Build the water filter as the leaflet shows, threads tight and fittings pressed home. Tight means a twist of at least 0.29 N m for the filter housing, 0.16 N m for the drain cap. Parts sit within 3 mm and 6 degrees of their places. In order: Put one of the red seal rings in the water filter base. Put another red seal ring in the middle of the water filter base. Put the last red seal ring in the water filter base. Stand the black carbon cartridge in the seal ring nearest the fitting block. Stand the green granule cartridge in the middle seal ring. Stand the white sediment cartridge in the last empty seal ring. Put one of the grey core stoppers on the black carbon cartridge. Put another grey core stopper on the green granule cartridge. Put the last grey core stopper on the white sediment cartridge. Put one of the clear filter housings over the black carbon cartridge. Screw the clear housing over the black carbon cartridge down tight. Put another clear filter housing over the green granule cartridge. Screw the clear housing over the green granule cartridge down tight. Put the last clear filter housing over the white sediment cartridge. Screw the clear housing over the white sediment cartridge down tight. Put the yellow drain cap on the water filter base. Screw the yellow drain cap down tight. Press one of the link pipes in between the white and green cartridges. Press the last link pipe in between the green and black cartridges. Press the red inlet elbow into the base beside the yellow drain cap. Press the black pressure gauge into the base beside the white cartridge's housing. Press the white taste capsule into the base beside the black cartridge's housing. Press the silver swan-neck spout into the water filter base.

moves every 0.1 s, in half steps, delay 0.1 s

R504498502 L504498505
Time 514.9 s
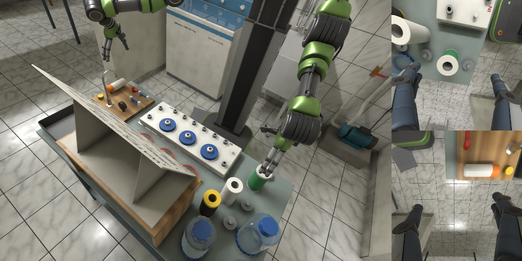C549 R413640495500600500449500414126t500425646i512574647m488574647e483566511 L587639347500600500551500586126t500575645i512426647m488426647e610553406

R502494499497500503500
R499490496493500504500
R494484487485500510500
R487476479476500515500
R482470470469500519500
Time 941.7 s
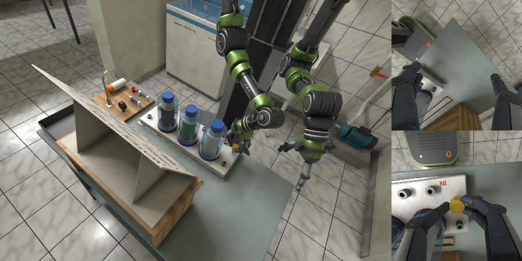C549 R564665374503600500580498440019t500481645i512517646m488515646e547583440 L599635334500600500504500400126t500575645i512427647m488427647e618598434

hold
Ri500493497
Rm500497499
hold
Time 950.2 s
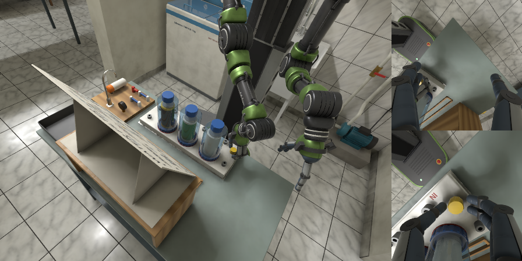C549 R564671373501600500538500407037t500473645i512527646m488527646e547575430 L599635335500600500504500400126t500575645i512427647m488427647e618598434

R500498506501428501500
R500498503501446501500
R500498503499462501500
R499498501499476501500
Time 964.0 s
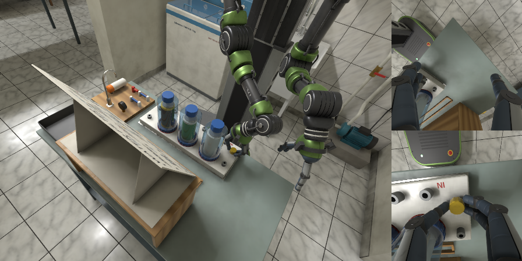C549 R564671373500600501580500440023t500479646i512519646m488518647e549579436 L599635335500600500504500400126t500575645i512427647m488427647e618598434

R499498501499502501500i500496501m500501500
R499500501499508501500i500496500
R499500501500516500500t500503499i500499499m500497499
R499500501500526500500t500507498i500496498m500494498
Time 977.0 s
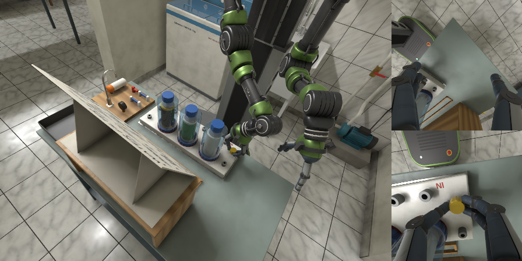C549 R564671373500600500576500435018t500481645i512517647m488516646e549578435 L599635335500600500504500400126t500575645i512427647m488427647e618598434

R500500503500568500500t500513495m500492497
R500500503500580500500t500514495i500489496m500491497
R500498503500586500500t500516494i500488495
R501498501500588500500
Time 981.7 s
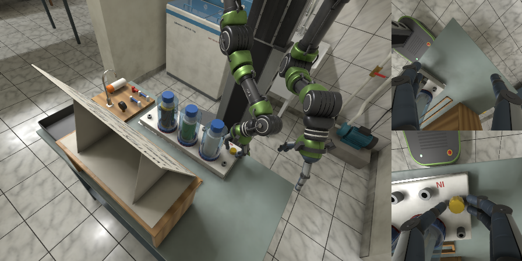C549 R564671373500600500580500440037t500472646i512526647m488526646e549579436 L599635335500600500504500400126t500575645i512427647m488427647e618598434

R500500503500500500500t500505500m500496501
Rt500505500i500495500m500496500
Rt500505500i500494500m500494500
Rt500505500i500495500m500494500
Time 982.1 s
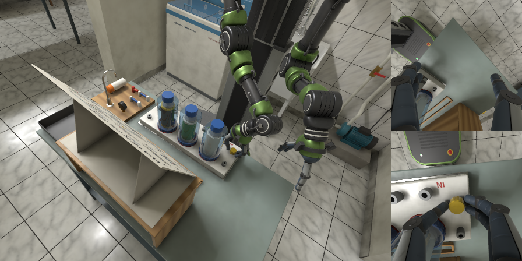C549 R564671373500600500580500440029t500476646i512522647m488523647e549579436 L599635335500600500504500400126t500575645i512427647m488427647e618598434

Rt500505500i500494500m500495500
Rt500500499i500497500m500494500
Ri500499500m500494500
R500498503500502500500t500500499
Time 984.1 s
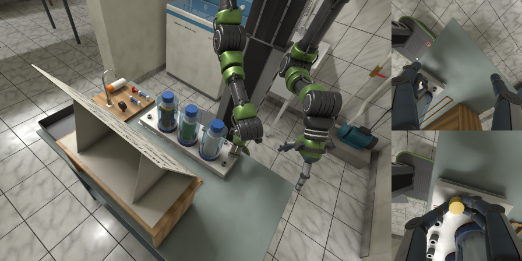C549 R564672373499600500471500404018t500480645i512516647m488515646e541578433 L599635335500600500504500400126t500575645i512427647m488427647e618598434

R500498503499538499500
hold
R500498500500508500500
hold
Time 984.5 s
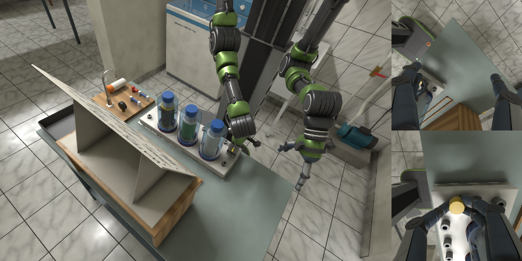C549 R564671373500600500447500415018t500481645i512516647m488515646e539582437 L599635335500600500504500400126t500575645i512427647m488427647e618598434

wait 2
Rt500511496i500491497m500492497
Rt500504499i500497499m500497499
Rt500499500i500501500m500501500
Rt500498500i500502500m500502500
Rt500497500i500503500m500504500
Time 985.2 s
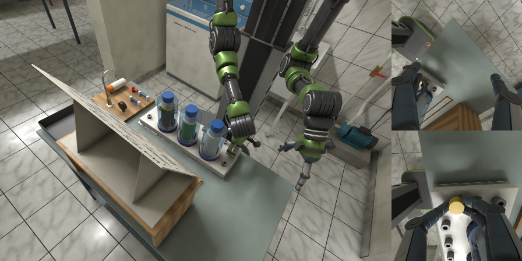C549 R564671373500600500446500416020t500479645i512517647m488515646e539582437 L599635335500600500504500400126t500575645i512427647m488427647e618598434

Rt500497500i500504500m500504500
Rt500493500i500508500m500510500
Rm500508500
R499498504t500498500
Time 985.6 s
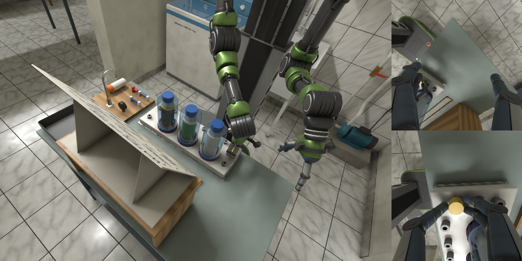C549 R564671373500600500446500416029t500475645i512522647m488521646e539582436 L599635335500600500504500400126t500575645i512427647m488427647e618598434

hold
R499498504500498500500
R500500503500484500500
R500500503500466500500
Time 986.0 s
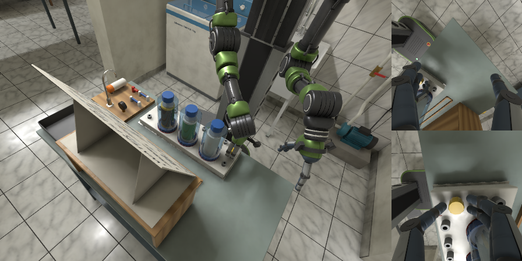C549 R564671373500600500446500416037t500472645i512526647m488526646e539582437 L599635335500600500504500400126t500575645i512427647m488427647e618598434

R500498503500440500500
R500498503500420500500
R500498503500404500500
R500498503500398500500
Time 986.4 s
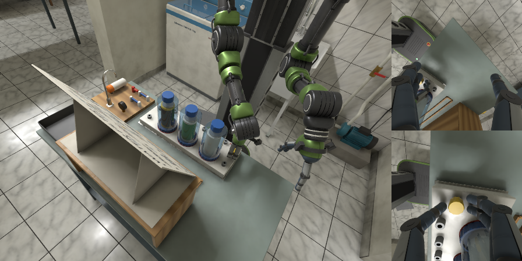C549 R564672373500600500469500405036t500473645i512526647m488526646e541579433 L599635335500600500504500400126t500575645i512427647m488427647e618598434

R499496504500396500500
R500496506501394501500
R500496506501394501500
R502498504501398501500
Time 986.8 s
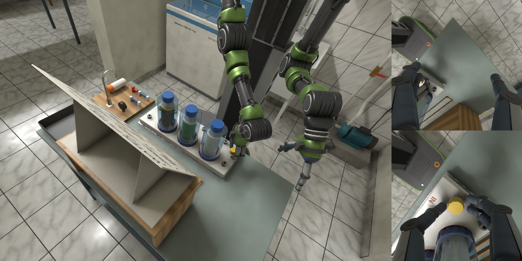C549 R564672373501600499524499403036t500473645i512526647m488526646e546575430 L599635335500600500504500400126t500575645i512427647m488427647e618598434

R499498504501410501500
R499498504499428501500
R499498504499446501500
R500498503499462501500
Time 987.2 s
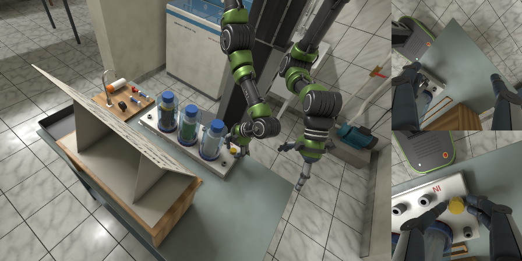C549 R564671373501600500568500427036t500473645i512526647m488526646e549577433 L599635335500600500504500400126t500575645i512427647m488427647e618598434

R500498503500476500500
R500498503500488500500
hold
Rt500504500i500495500m500496500
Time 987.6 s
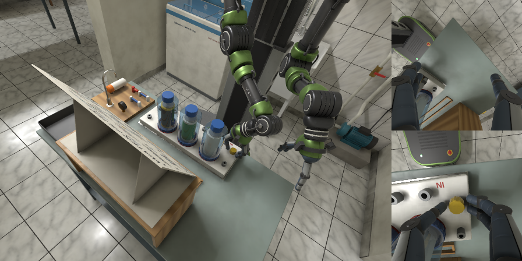C549 R564671373500600500580500440036t500473645i512526647m488526646e549579435 L599635335500600500504500400126t500575645i512427647m488427647e618598434

Rt500505500i500494500m500495500
Rt500505500i500494500
Rt500505500i500494500m500495500
Rt500505500i500494500m500495500
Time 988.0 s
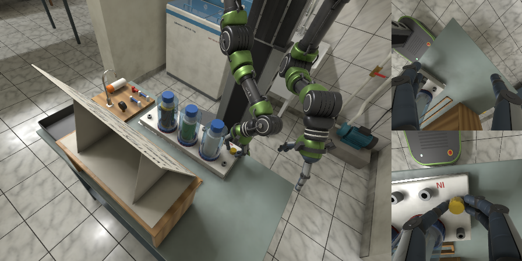C549 R564671373500600500580500440028t500477645i512521647m488522646e549579436 L599635335500600500504500400126t500575645i512427647m488427647e618598434

Rt500501500i500494500m500495500
Rt500499500i500499499m500495500
Rm500495500
R500500503500502500500m500495500
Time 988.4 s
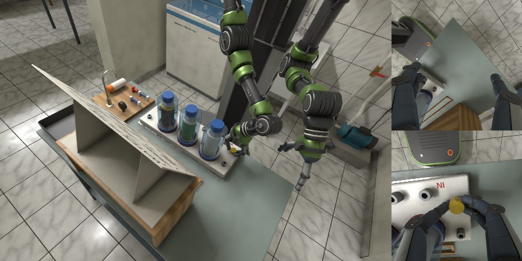C549 R564671373500600500580500440022t500478646i512518647m488517647e549579436 L599635335500600500504500400126t500575645i512427647m488427647e618598434

R499500501500508500500t500507498i500494499m500497499
R497500503500516500500t500511496i500490497m500495497
R497500503500526500500t500508498i500493499m500496498
R500498503500538500500t500508498i500493498m500495498
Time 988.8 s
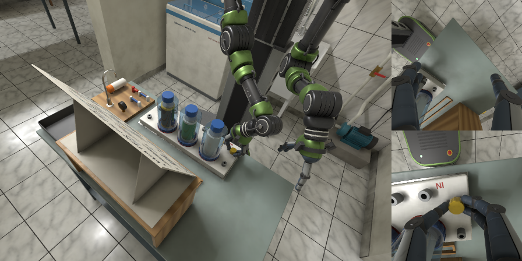C549 R564672373500600500578500438020t500479645i512517647m488516647e549578435 L599635335500600500504500400126t500575645i512427647m488427647e618598434

R500498503500554500500t500509497i500491497m500493497
R499498501500570500500t500511496
R499498501500580500500i500491497m500493497
R499498501500586500500i500490497
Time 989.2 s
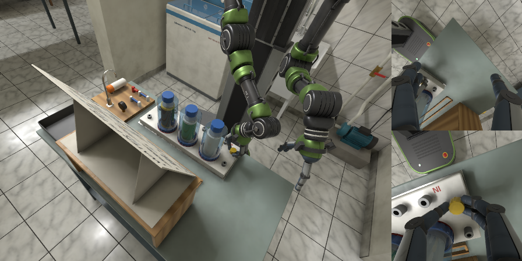C549 R564672373500600500560500420019t500480645i512516647m488515646e549576431 L599635335500600500504500400126t500575645i512427647m488427647e618598434

R499498501500586500500t500512495m500492497
R500498503500588500500t500514495i500488496m500491497
R500498503500588500500m500490497
R500498503500588500500
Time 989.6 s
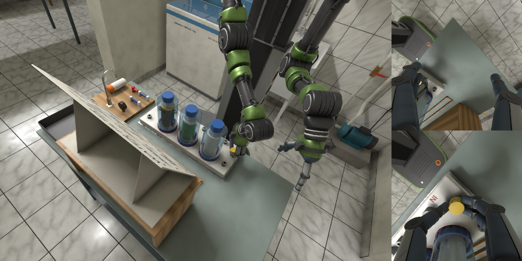C549 R564672373500600500518500402018t500480645i512516646m488515646e546575429 L599635335500600500504500400126t500575645i512427647m488427647e618598434

R500498503500588500500
R500498503500586500500
R500498503499574499500
R500498503500560497500
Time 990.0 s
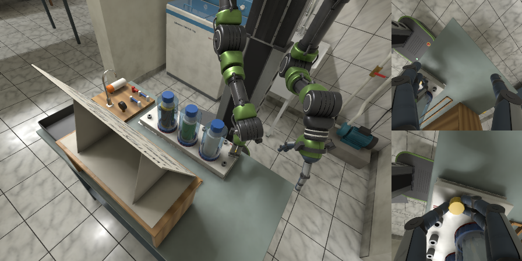C549 R564672373499600500471500404018t500480645i512516646m488515646e541578433 L599635335500600500504500400126t500575645i512427647m488427647e618598434

R500498503500538497500
hold
R499498501500508500500
hold
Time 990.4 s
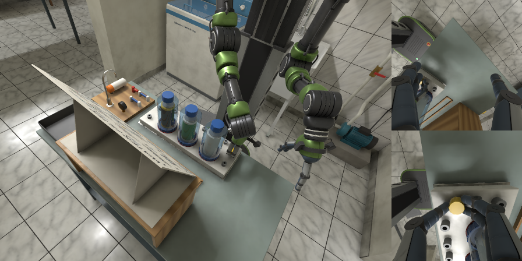C549 R564672373500600500447500415018t500480645i512516647m488515646e539582436 L599635335500600500504500400126t500575645i512427647m488427647e618598434

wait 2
Rt500511496i500491497m500492497
Rt500504499i500497499m500497499
Rt500499500i500501500m500501500
R500498503t500498500i500502500m500502500
Rt500497500i500503500m500504500
Rt500497500i500504500m500505500
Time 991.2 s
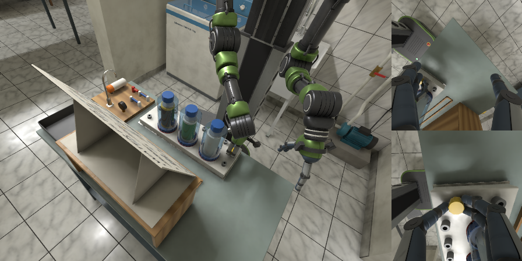C549 R564672373500600500446500416022t500478645i512518647m488516646e539582437 L599635335500600500504500400126t500575645i512427647m488427647e618598434

Rt500493500i500508500m500509500
Rt500496500
Rt500498500
hold
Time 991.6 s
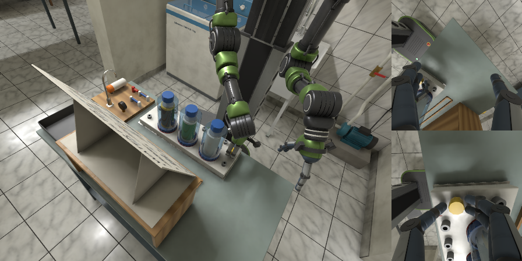C549 R564672373500600500446500416035t500472645i512524647m488524646e539582437 L599635335500600500504500400126t500575645i512427647m488427647e618598434

R500498503500498500500
R500498503500484500500m500501500
R500498503500466500500
R499498501500440500500
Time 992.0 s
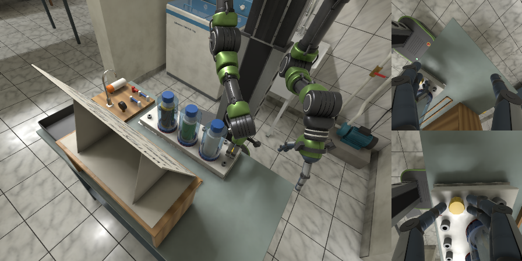C549 R564672373500600500449500414037t500472645i512526647m488526646e539582436 L599635335500600500504500400126t500575645i512427647m488427647e618598434

R499500501500420500500
R500498503500404500500
R502498504500398500500
R500496503500396500500
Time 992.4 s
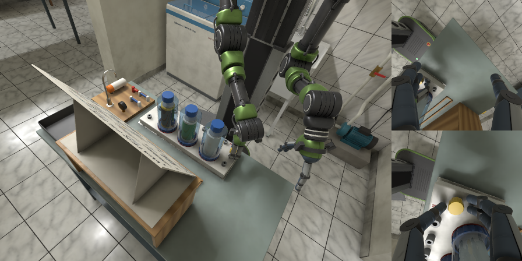C549 R564672373500600500489500401037t500472645i512526647m488526646e542577431 L599635335500600500504500400126t500575645i512427647m488427647e618598434

R499496504500396500500
R499496504501394501500
R500498506500396503500
R500498506500410503500
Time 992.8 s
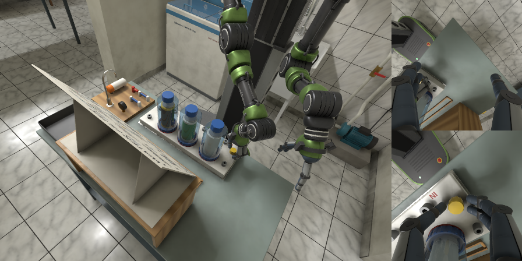C549 R564672373501600500544499410037t500472645i512526647m488526646e547575430 L599635335500600500504500400126t500575645i512427647m488427647e618598434

R500498506500428503500
R499498504500446500500
R500496503500462500500
R499498501500476500500
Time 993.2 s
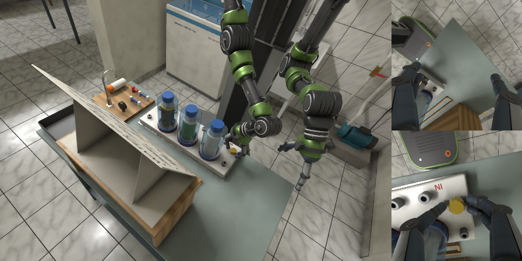C549 R564672373500600500575500434037t500472645i512526647m488526646e549578434 L599635335500600500504500400126t500575645i512427647m488427647e618598434

hold
hold
Rt500504500i500496500m500496500
Ri500495500
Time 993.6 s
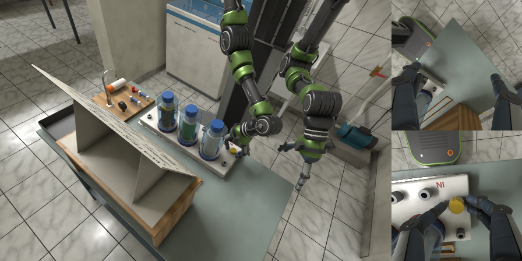C549 R564671373500600501580500440037t500472645i512526647m488526646e549579435 L599635335500600500504500400126t500575645i512427647m488427647e618598434

Rt500504500i500495500m500495500
Rt500504500i500495500m500496500
Rt500504500i500495500m500496500
Rt500504500i500495500m500496500
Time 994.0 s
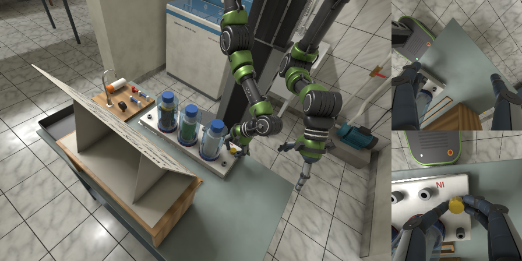C549 R564671373500600500580500440026t500477645i512520647m488521646e549579435 L599635335500600500504500400126t500575645i512427647m488427647e618598434

Rt500499500i500495500m500496500
R500498503i500499500m500496500
R500498503500502500500m500496500
R499500504500508500500m500496500
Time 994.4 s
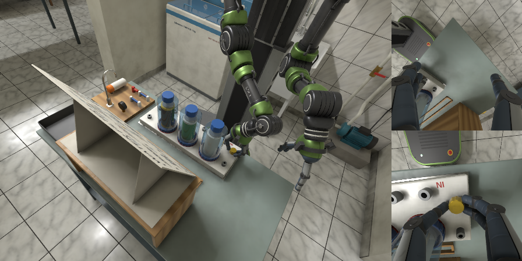C549 R564671373500600500580500440023t500477645i512518647m488517646e549579435 L599635335500600500504500400126t500575645i512427647m488427647e618598434

R499500504500516500500m500498500
R499500504500526500500t500505499i500495499m500497499
R500500503500538500500t500509497i500492497m500494497
R500500503500554500500t500507498i500493498m500494498
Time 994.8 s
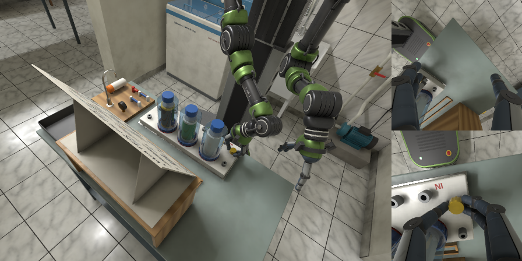C549 R564671373500600500574500433021t500478645i512517647m488516647e549578434 L599635335500600500504500400126t500575645i512427647m488427647e618598434

R500498503500570500500t500508498i500493498m500493498
R500498503500580500500t500509497i500492497m500492497
R500498503500586500500
R499498504500588500500
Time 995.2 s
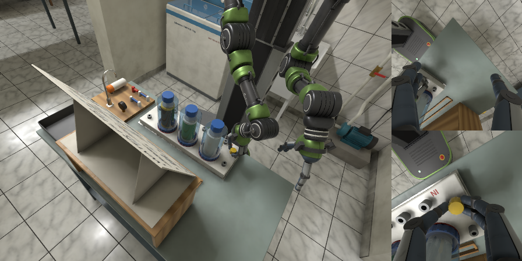C549 R564672373500600500545500411020t500478645i512515646m488515646e548575430 L599635335500600500504500400126t500575645i512427647m488427647e618598434

R499498504500588500500i500493498m500493498
R499498504500588500500
R500496503500588500500
R500498503500588500500
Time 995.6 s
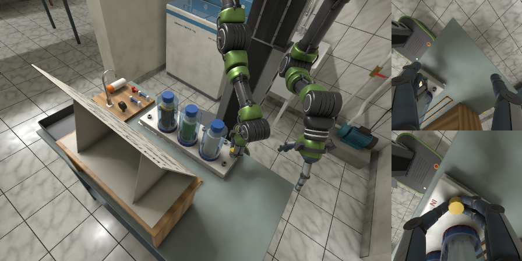C549 R564672373500600500499500400020t500479645i512516647m488515646e545575430 L599635335500600500504500400126t500575645i512427647m488427647e618598434

R500498503500584497500
R500498503500574497500
R500498503500560497500
R500498503500538500500
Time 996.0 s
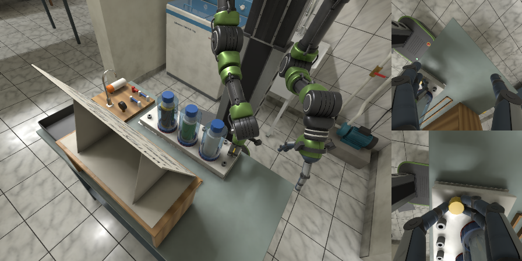C549 R564672373500600500457500410020t500479645i512516647m488515646e540580434 L599635335500600500504500400126t500575645i512427647m488427647e618598434

R500498503500520500500
Rt500510497i500492497m500492497
Rt500509497
hold
